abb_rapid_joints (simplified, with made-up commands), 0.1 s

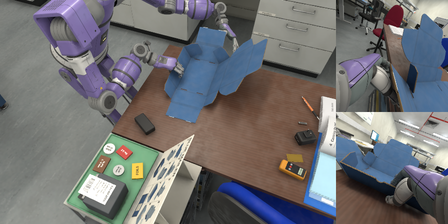R joints 45 14 -84 116 -37 -80 84, 340 122 780, 34 27 -90, 92 9 37, 23, tips 15 26 124, 21 63 126, 4 65 125, -12 67 121. L joints 42 40 8 53 97 -74 -13, 493 379 773, -4 -86 -52, -98 -7 18, 96, tips 15 12 123, 21 -106 124, 4 -107 125, -13 -107 122. Torso joints 410. Base. Camera 768 -765 1771, -29 52 -80, 90 44 -4
T_ROB_R: MoveAbsJ [45.3,14.3,-84.4,116.0,-37.1,-80.0,83.9], v10, fine, tool0;
T_ROB_R: g_MoveTo 23.2;
T_ROB_R: Set_thumb [15.5,25.7,124.5];
T_ROB_R: Set_index [20.8,62.5,125.8];
T_ROB_R: Set_middle [4.2,65.3,125.3];
T_ROB_R: Set_ring [-12.4,67.4,121.3];
T_ROB_L: MoveAbsJ [42.5,40.5,7.6,53.4,96.8,-74.0,-13.4], v10, fine, tool0;
T_ROB_L: g_MoveTo 96.0;
T_ROB_L: Set_thumb [15.1,12.0,123.1];
T_ROB_L: Set_index [21.4,-106.1,124.0];
T_ROB_L: Set_middle [4.3,-106.5,125.1];
T_ROB_L: Set_ring [-12.9,-106.7,122.0];
Set_torso [409.7];
Set_base [0.0,0.0,0.0];

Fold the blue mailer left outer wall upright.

T_ROB_R: g_MoveTo 13.7;
T_ROB_R: Set_thumb [15.5,30.7,124.5];
T_ROB_R: Set_index [20.8,55.5,125.8];
T_ROB_R: Set_middle [4.2,60.3,125.3];
T_ROB_R: Set_ring [-12.4,63.4,121.3];
T_ROB_L: Set_thumb [15.4,11.6,123.7];
T_ROB_L: Set_index [21.3,-106.1,124.0];
T_ROB_L: Set_middle [4.3,-106.7,125.0];
T_ROB_L: Set_ring [-12.1,-105.8,121.7];
Set_base [0.1,0.2,0.0];
